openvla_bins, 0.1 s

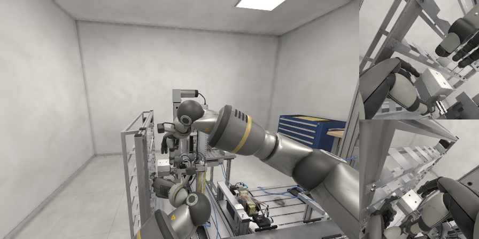R -44 133 464, -13 97 18, -40 -22 89, 66, tips 13 0 105, 20 79 106, 5 78 105, -8 34 56, -18 33 50. L -64 213 499, -6 -3 100, 100 -2 6, 40, tips 13 -3 105, 13 -75 105, 5 -37 63, -8 -34 56, -18 -32 50. Head -9 12. Camera 584, 0 -98 -20

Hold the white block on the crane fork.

128 128 128 128 128 128 208 128 128 128 128 128 128 128 128 128 128 128 128 128 128 128 128 127 129 128 128 128 128 128 128 128 128 128 128 128 128 128 128 128 128 128 128 128 128 128
